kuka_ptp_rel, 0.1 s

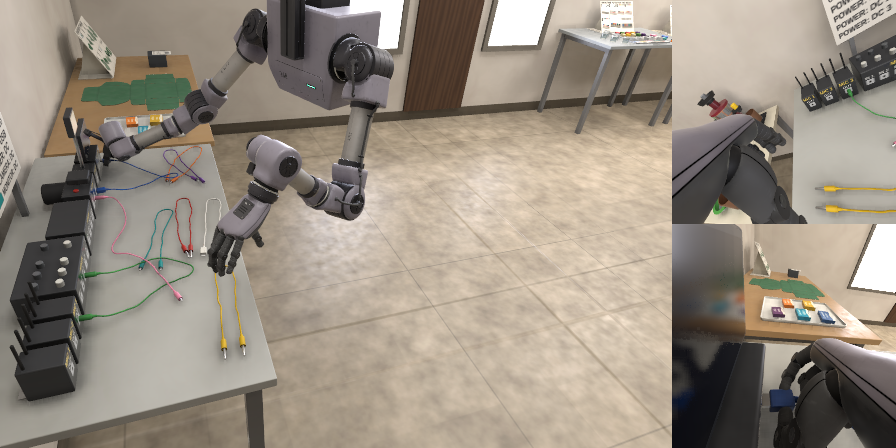R joints 23 28 41 -18 -70 139, 430 -695 30, 31 -31 -90, -72 -70 -1, 6, tips 12 31 107, 22 59 110, 5 45 63, -12 43 56, -28 40 51. L joints 19 13 118 13 -99 6, 521 322 262, 0 0 -100, -100 0 0, 96, tips 15 12 123, 26 -106 124, 5 -106 125, -16 -106 122, -40 -102 103. Torso joints 587. Base. Camera 941 1005 897, -60 -56 -57, -72 69 6

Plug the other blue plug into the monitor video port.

R: GRIP(0.0)
